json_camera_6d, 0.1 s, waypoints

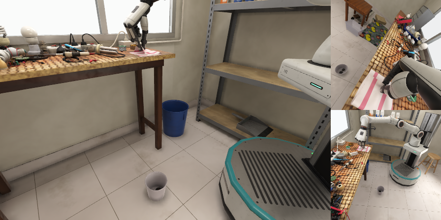R -127 -336 847, 11 77 63, -85 40 -34, 0, tips 22 58 178, 26 76 179, 9 64 89, -14 61 80, -31 59 72. Camera 899, 2 -88 -48
{"arm": {"position": [-0.127, -0.336, 0.847], "rotation": [0.516, 0.496, -0.698, -0.849, 0.405, -0.340], "gripper": 0.000, "thumb": [0.022, 0.058, 0.178], "index": [0.026, 0.076, 0.179], "middle": [0.009, 0.064, 0.089], "ring": [-0.014, 0.061, 0.080], "little": [-0.031, 0.059, 0.072]}}

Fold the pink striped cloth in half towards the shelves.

{"arm": {"position": [-0.143, -0.325, 0.843], "rotation": [0.510, 0.501, -0.700, -0.859, 0.344, -0.380], "gripper": 0.001, "thumb": [0.023, 0.076, 0.171], "index": [0.027, 0.056, 0.172], "middle": [0.009, 0.064, 0.089], "ring": [-0.014, 0.062, 0.079], "little": [-0.030, 0.059, 0.073]}}
